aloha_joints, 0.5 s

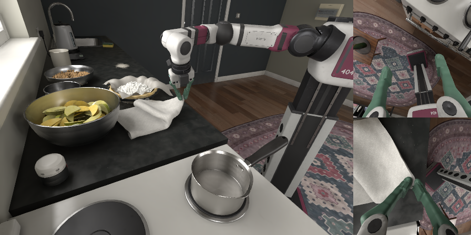R joints -7 91 56 -93 99 112, 238 -609 82, -26 3 -97, -50 85 16, 4. L joints 112 5 8 -156 115 -158, 527 -21 306, 0 0 -100, 0 -100 0, 100. Torso joints 776. Camera 906 -443 398, -82 -23 -52, -30 95 5
[1.961, 0.088, 0.145, -2.729, 2.002, -2.750, 1.00, -0.115, 1.587, 0.980, -1.623, 1.720, 1.960, 0.04, 0.776]

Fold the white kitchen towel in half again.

[1.962, 0.088, 0.142, -2.729, 2.000, -2.751, 1.00, -0.282, 1.623, 1.335, -1.478, 1.621, 2.546, 0.05, 0.776]
